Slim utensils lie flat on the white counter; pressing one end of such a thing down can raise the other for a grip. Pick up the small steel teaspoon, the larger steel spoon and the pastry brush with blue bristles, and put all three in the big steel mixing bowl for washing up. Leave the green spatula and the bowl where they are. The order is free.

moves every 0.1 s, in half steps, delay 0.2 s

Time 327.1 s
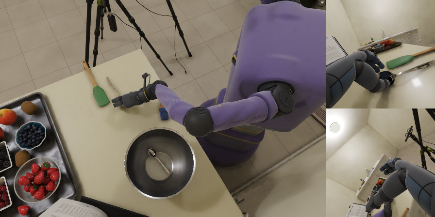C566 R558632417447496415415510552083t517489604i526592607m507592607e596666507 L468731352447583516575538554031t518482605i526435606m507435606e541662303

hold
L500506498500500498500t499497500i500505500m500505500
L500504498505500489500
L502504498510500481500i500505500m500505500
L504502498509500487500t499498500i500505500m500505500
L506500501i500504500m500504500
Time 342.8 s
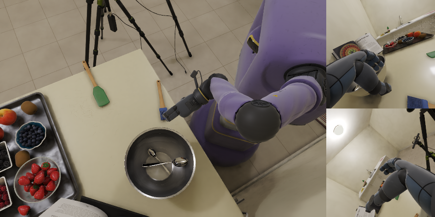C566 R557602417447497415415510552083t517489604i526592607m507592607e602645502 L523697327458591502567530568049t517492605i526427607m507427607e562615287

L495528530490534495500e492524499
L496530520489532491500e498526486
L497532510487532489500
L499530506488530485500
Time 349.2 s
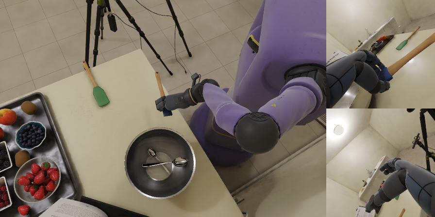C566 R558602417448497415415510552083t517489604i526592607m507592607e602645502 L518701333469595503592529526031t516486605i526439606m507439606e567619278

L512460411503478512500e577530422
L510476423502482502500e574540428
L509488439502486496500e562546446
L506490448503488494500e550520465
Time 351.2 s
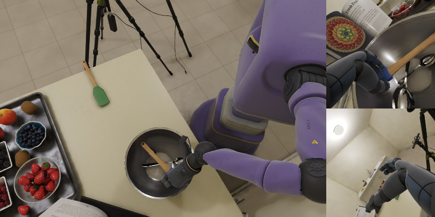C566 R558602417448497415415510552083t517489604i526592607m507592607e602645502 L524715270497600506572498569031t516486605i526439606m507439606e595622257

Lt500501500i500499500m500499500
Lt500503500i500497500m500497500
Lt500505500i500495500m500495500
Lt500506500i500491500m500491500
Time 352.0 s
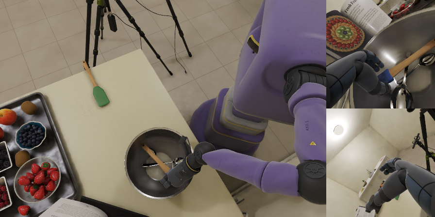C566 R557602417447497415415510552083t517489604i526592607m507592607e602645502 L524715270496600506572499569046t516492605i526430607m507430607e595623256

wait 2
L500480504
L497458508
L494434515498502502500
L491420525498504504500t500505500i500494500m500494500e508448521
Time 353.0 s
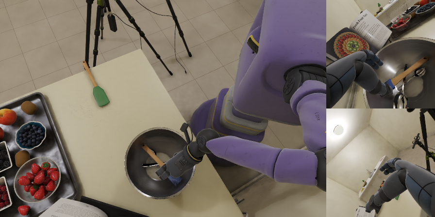C566 R557602417448497415415510552083t517489604i526592607m507592607e602646502 L520696277491600504575504566068t517502606i526418607m507418607e597612261

L494448572487520523500
L497458566490518521500
L499470550492514515500
L501478532495510510500
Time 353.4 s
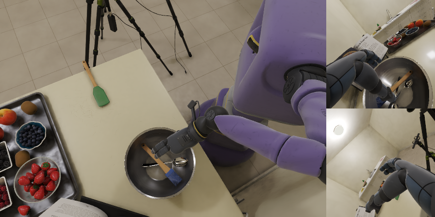C566 R557602417448497415415510552083t517489604i526592607m507592607e602645502 L518683294474597496582524552082t517511604i526408607m507408607e598608262

L500486516497506506500
L501494506
hold
hold
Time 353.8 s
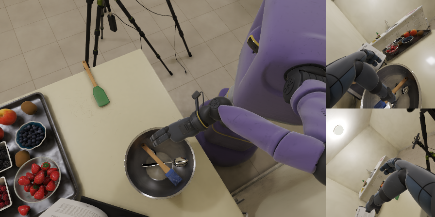C566 R558602417448497415415510552083t517489604i526592607m507592607e602645502 L517680298469595495583529547082t517511604i526408607m507408607e597608263

hold
hold
hold
hold
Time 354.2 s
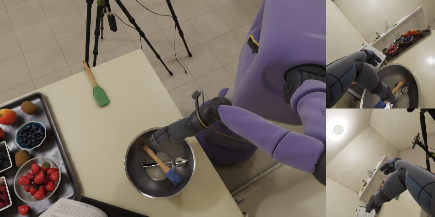C566 R558602417448497415415510552083t517489604i526592607m507592607e602645502 L517680298470595496583529547082t517511604i526408607m507408607e597608263

hold
hold
hold
hold
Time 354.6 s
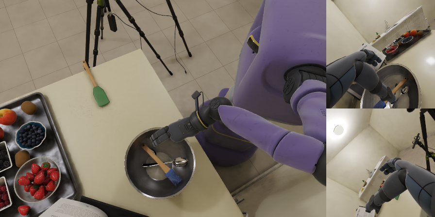C566 R558602417448497415415510552083t517489604i526592607m507592607e602645502 L517680298470595496583529547082t517511604i526408607m507408607e597608263

done
